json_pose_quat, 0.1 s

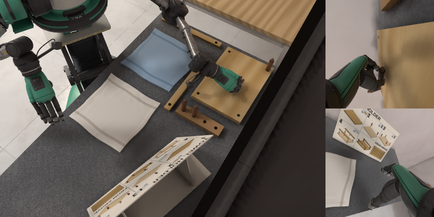R 456 -198 213, 0 0 -100, 100 0 0, 96, tips 15 -12 123, 21 106 124, 4 106 125, -13 107 122, -28 104 102. L 580 495 43, -10 75 -65, -99 -14 0, 6, tips 15 -32 124, 16 -62 125, 7 -45 63, -10 -41 57, -22 -41 52. Base. Camera 1093 -113 1077, -46 23 -86, 46 89 0
{"right": {"position": [0.456, -0.198, 0.213], "rotation": [0.000, -0.707, -0.707, 0.000], "gripper": 0.096, "thumb": [0.015, -0.012, 0.123], "index": [0.021, 0.106, 0.124], "middle": [0.004, 0.106, 0.125], "ring": [-0.013, 0.107, 0.122], "little": [-0.028, 0.104, 0.102]}, "left": {"position": [0.580, 0.495, 0.043], "rotation": [0.275, -0.684, 0.597, 0.317], "gripper": 0.006, "thumb": [0.015, -0.032, 0.124], "index": [0.016, -0.062, 0.125], "middle": [0.007, -0.045, 0.063], "ring": [-0.010, -0.041, 0.057], "little": [-0.022, -0.041, 0.052]}, "base": [0.000, 0.000, 0.000]}

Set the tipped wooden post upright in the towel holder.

{"left": {"position": [0.580, 0.495, 0.053], "gripper": 0.000, "thumb": [0.016, -0.041, 0.121], "index": [0.017, -0.052, 0.122], "ring": [-0.011, -0.042, 0.056], "little": [-0.022, -0.042, 0.051]}}
